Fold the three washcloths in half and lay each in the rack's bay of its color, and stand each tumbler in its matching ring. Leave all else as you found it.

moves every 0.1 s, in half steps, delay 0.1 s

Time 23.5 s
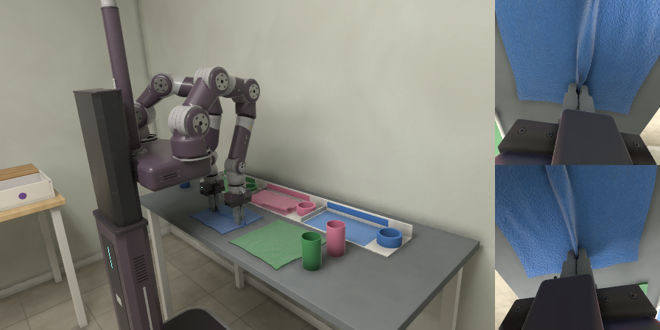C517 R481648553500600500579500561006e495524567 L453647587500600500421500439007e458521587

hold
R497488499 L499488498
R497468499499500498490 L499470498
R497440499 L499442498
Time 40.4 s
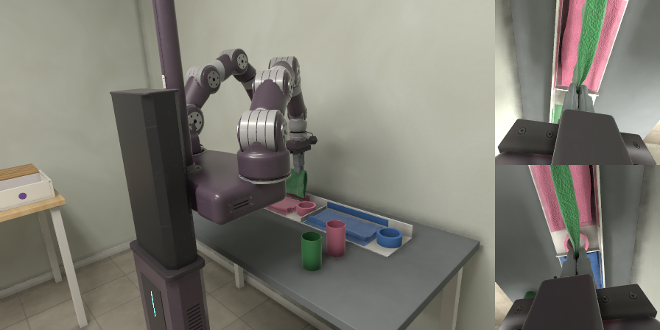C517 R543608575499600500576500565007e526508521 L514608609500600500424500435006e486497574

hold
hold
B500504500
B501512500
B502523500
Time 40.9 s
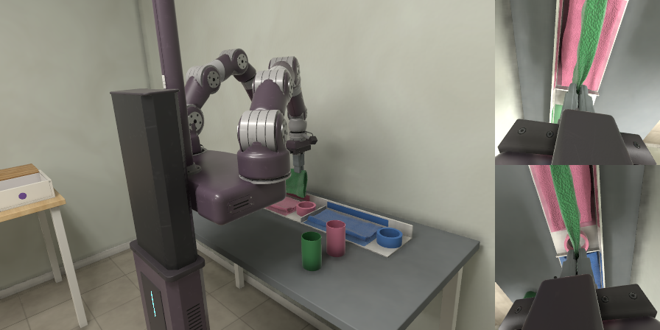C517 R543608575499600500576500565007e526508522 L514608609500600500424500435006e486497575

B503532500
R495500503499500498500 B504541501
B505549501
R497498499 B506556501
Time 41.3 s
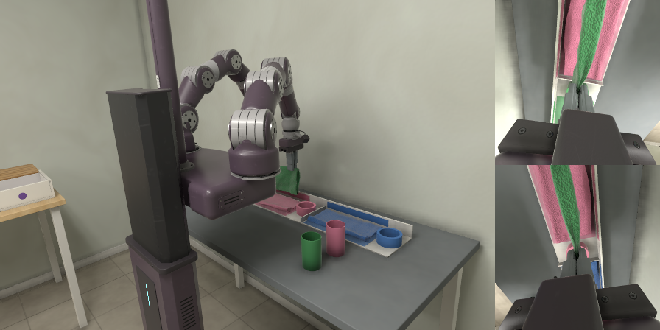C517 R536608586499600500576500565007e519508532 L507608619500600500424500435006e478497585

B506561501
B506565501
B506568501
B506569501
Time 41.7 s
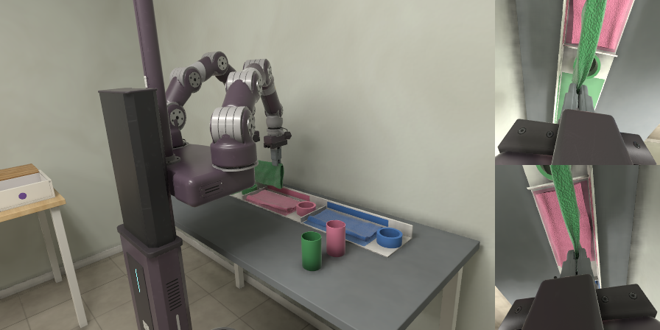C517 R521608607500600500576500565007e504508553 L492608641500600500424500435006e464497606

B506568501
B507567500
B507564500
B506559501
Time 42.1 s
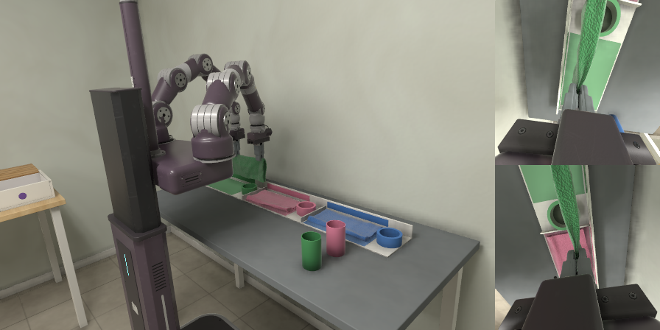C517 R504608631500600500576500565007e488508577 L475608665500600500424500435006e447497630

B504552501
B504545501
B503536500
B503528500
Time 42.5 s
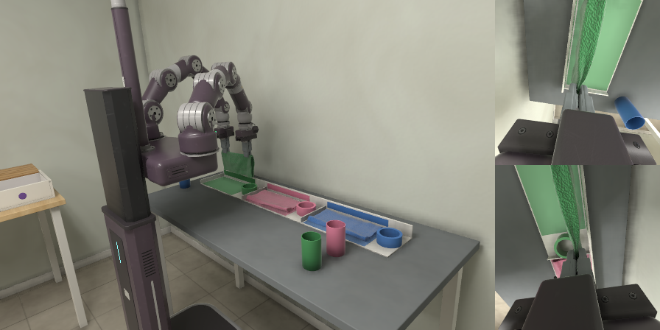C517 R491608650500600500576500566007e475508596 L461608684500600500424500435006e434497648

B502518500
hold
hold
hold
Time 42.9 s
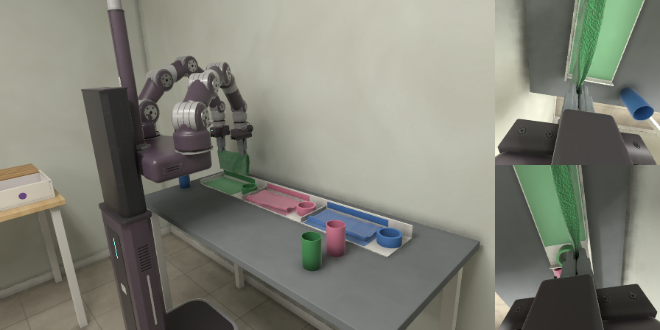C517 R486608657500600500576500566007e470508603 L457608691500600500424500435006e429497655

hold
hold
hold
hold
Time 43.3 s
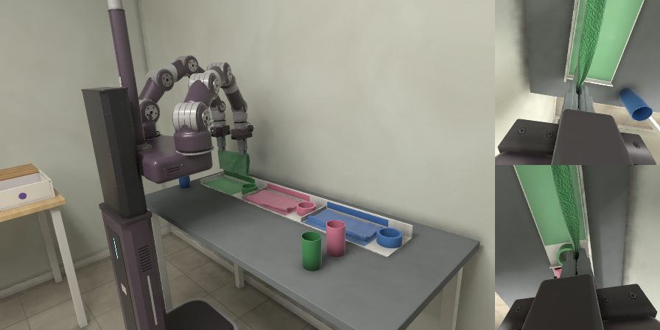C517 R486608656500600500576500566007e470508603 L457608690500600500424500435006e429497655

hold
hold
hold
hold
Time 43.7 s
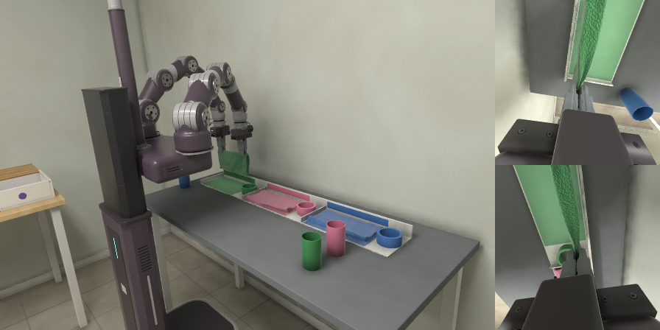C517 R486608656500600500576500566007e470508602 L457608690500600500424500435006e429497655

hold
hold
hold
R503510498 L503510498
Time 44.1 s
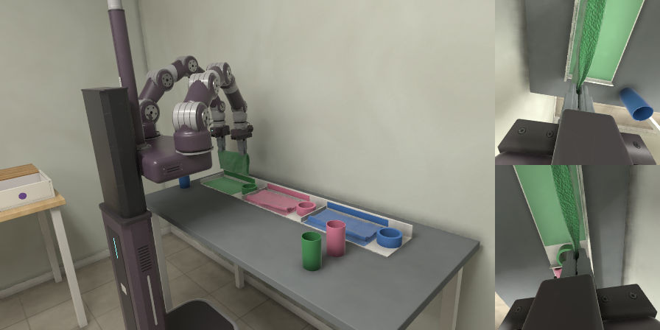C517 R486608656500600500576500566007e470508603 L457608690500600500424500435006e429497655

R507524500 L507524500
R511544502 L509544503
R510560500500502500500 L510558500500502500500
R495566489 L495564489
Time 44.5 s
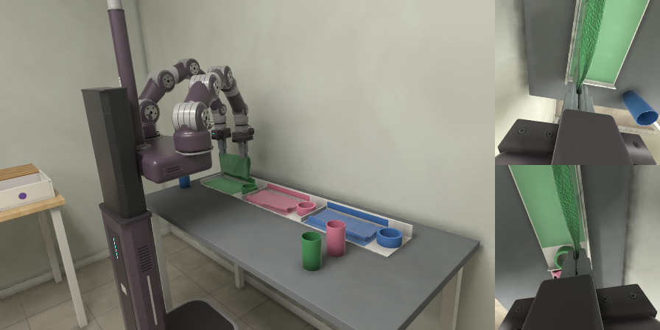C517 R488613657500600500576500566007e471512604 L458613691500600500424500435006e431502657

R478564476 L478562476
R460558464 L460556464
R454552459 L452552458
R454550459 L453548460
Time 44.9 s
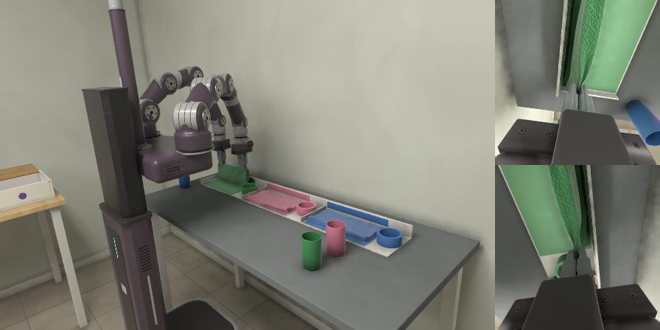C517 R484627653500600500576500565007e470519606 L455627687500600499424500435006e433509660

R459548462 L459544465
R466546468 L464540469
R469540473 L468534471
R475530478 L475524478
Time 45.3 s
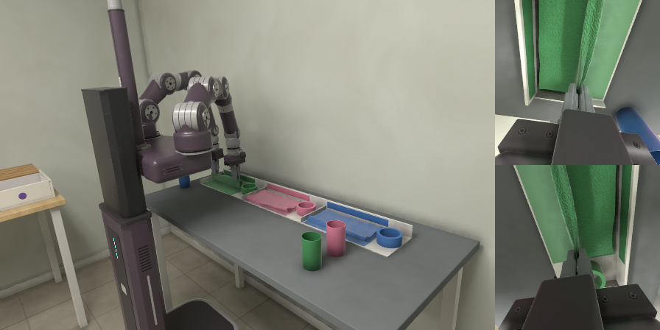C517 R475638646500600500576500565007e466522607 L446637679500600499424500435006e432514661

R484518484 L484514484
R493508490 L492506491
hold
hold
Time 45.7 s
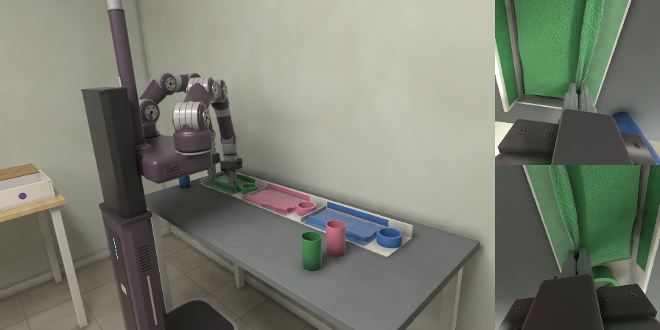C517 R472643643500600500576500565007e464524607 L442641676500600499424500435006e431517662

hold
hold
R498498497500500500515
hold
hold
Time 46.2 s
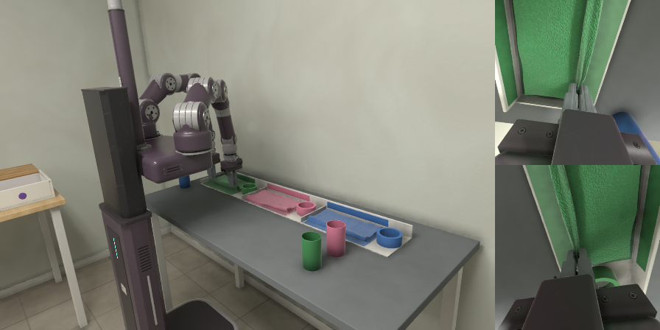C517 R472643642500600500576500565020e464524607 L442641676500600499424500435006e431517662

L501498497
R498498497 L501498497501500502516
R494498492 L498498497
R487498485 L495498493
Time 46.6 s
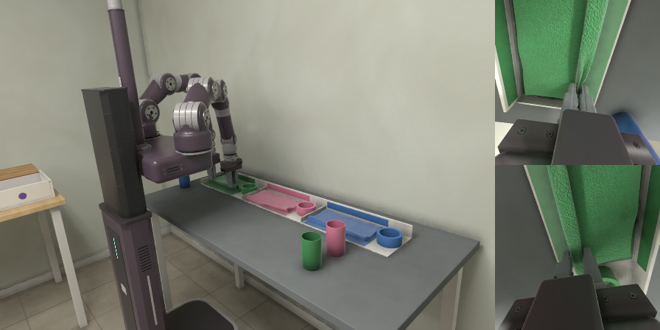C517 R471643642500600500576500565022e464524607 L442641676500600500424500435020e432517662

R478498479 L490498490
R473492475 L485498486
R471484476 L480498482
R479468473 L479496480
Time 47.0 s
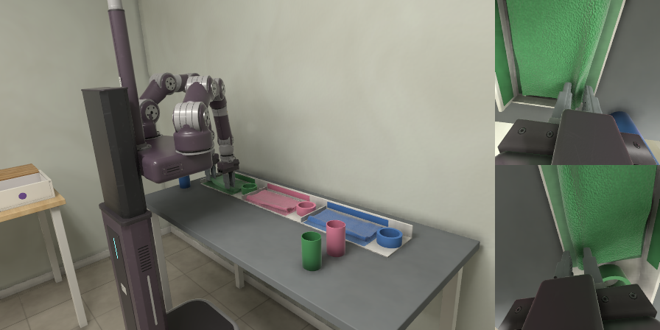C517 R467642639500600500576500565022e462522607 L440641675500600500424500435022e431516661

R493454469501504502500 L479496480
R512452455501508502540 L479488480
R535464434498514501540 L483476485
R549476417498516501540 L486460490
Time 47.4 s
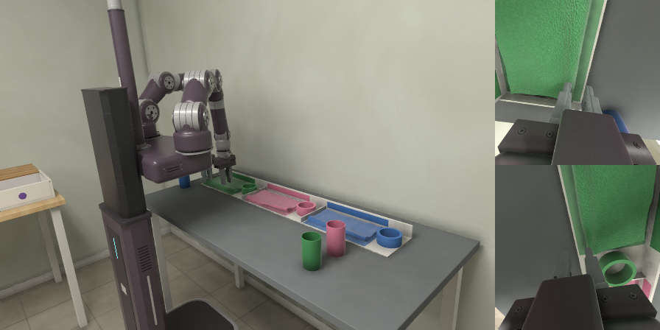C517 R466634632500600501578500562042e461512603 L436640671500600500424500435022e430515661

R559484406498514501530 L487448492
R562486401500510500500 L481440494500500500540
R564488402499506498500 L472438498500500500540
R562490401499504498500 L460440501500500500540
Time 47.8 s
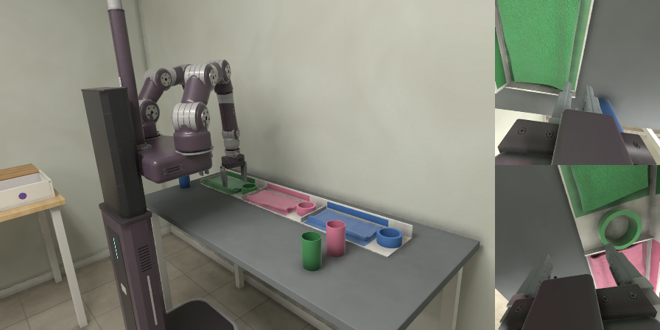C517 R478630614499600501584500555092e471505595 L433630670500600500424500435026e426505658

R562490401 L452446504500500500534
R562490401 L443458506
R564490402498502501500e561486433 L434474507
R564490402e556490422 L430490507e452488519
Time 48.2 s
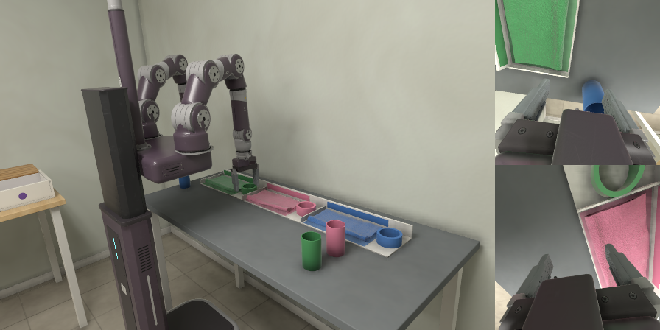C517 R491628594500600501585500553092e484501584 L423619670501600501424501435092e416494657

R564488402500502500500e553490415 L430498507
R565488401500502500500e548492415 L441502507
R562490401500502500500e544494413 L461506503e479504508
R565488401500502500500e542494413 L478504500e486504512
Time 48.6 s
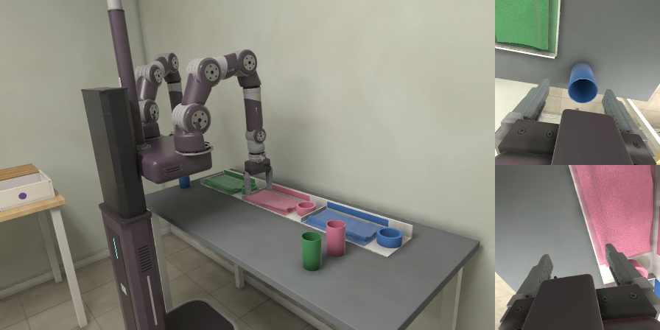C517 R504626574500600500585500552092e495499567 L410619672500600500424500435092e406493660

R565488401e538494415 L490500500e495502511
R564490399499502498500e532498417 Le498502504
R564490399499504498500e527500420
R564488399497506499500e522502424
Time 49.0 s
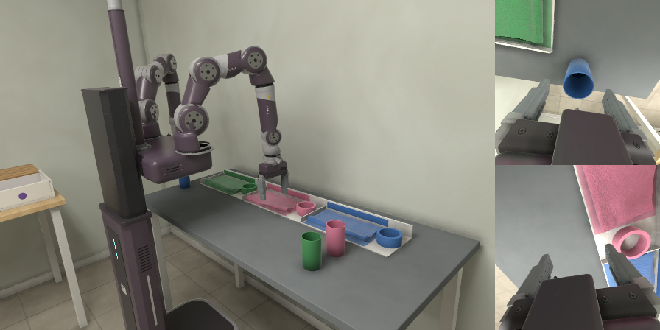C517 R518624554499600501586500551092e503497549 L407619672500600500424500435092e404493661

R564488399497510499500e520504427
R564488399497516499500e518508431
R564488399497520499500e515508434
R564488399497522499500e513514438 Le501500502
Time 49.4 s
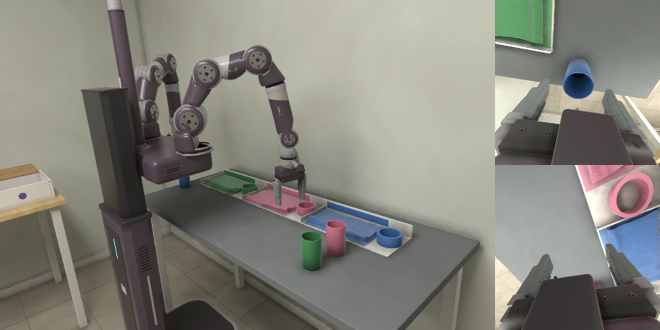C517 R531621534499600501590500545092e507498533 L407619672500600500424500435092e404493661

R564488399497522499500
R565488401496524498500
R562490401496524498500
R562492403499524498500
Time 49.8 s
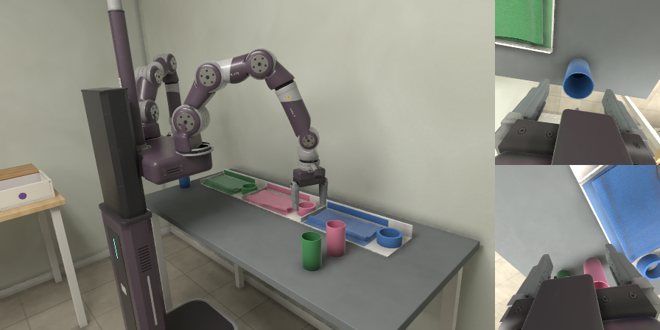C517 R545619513499600501596500530092e510501521 L407619672500600500424500435092e404493661

R560496407499524498500
R549500420497520499500
R535502442497514499500
R520500466499508498500
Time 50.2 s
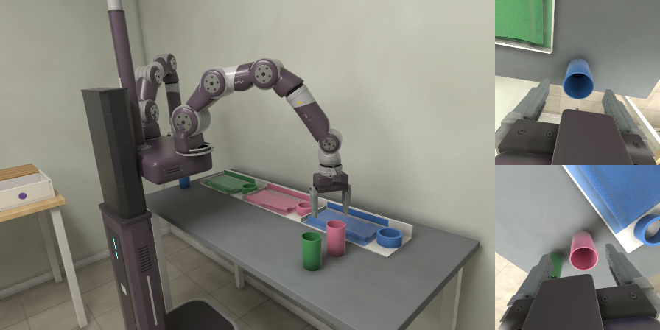C517 R557619495499600501599501514092e514509511 L407619672500600500424500435092e404493661

hold
hold
hold
hold
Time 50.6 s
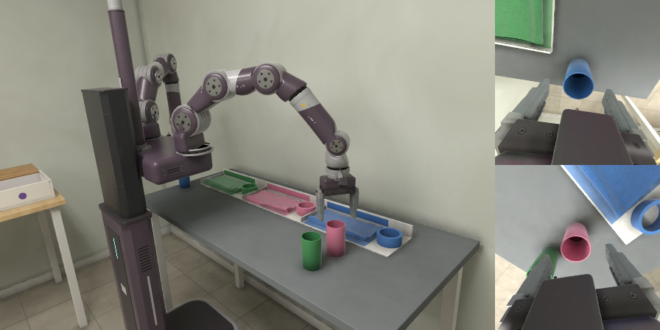C517 R560619491500600501599500510092e514511508 L407619672500600500424500435092e404493661

hold
R498498501 L497500502
R497498502
hold
hold
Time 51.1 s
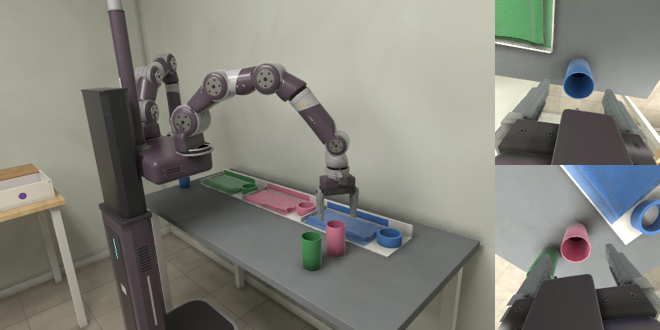C517 R560619491500600500599500510092e514511509 L407619672500600500424500435092e404494662

L497500499
L497502499
R496510501 L496508498
R496524501 L497518495
R494540502 L498534494
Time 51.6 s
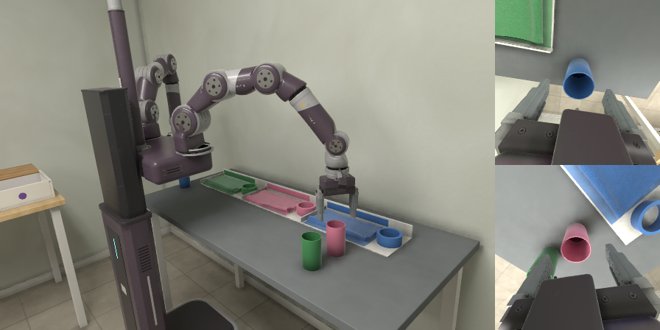C517 R560620491500600500599500510092e515511509 L407620672500600500424500435092e404494662

R496548501 L498546497
R497554499 L498552497500500500500
R497552499 L496552498
R498542501 L496542498
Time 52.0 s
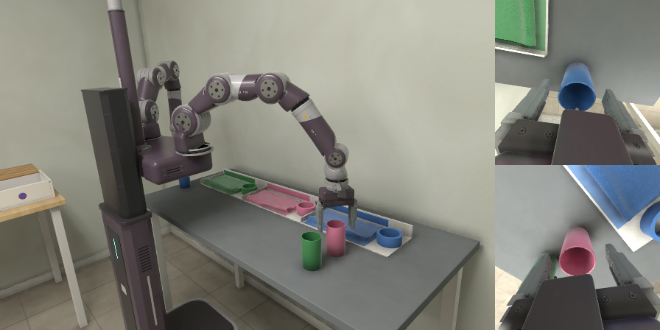C517 R559630491499600500599501510092e517519508 L407629672500600500424500435092e406503667

R497530499 L497528499
R497514499 L497514499
L499504498
Le484506435
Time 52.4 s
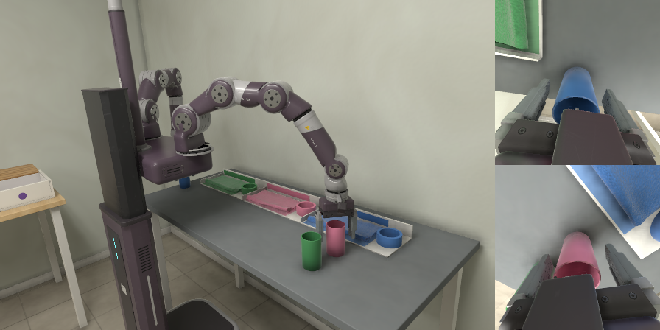C517 R559637491500600500599500510092e518525507 L407636671500600500424500435092e406509670

R497498499500500500460 L497500499500500500460e483506437
R497498499500500500460 L497500499500500500460e482506439
R497498499500500500464 L498496497500500500473
hold
